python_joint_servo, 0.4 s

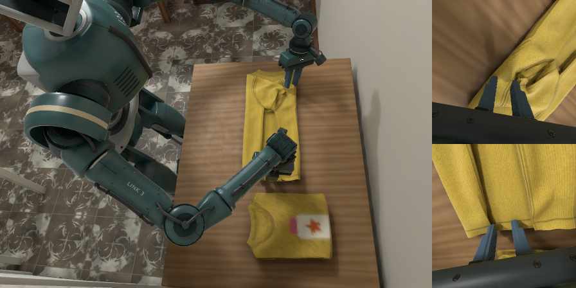R joints 61 33 -78 82 75 -90 -42, 464 -175 25, -19 0 -98, 98 -1 -19, 25. L joints 68 28 -81 58 94 -78 -33, 547 166 34, -14 -30 -94, -83 -48 28, 23. Torso joints 404. Base. Camera 476 -500 921, -18 43 -89, 98 8 -16
right.servo_j([1.071, 0.579, -1.353, 1.434, 1.306, -1.576, -0.734])
right.gripper.move(0.025)
left.servo_j([1.187, 0.486, -1.414, 1.004, 1.644, -1.356, -0.575])
left.gripper.move(0.023)
torso.move(0.404)
base.move(0.000, 0.000, 0.000)

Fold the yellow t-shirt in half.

right.servo_j([1.082, 0.636, -1.333, 1.569, 1.207, -1.523, -0.575])
left.servo_j([1.235, 0.518, -1.457, 1.158, 1.516, -1.315, -0.425])
left.gripper.move(0.025)
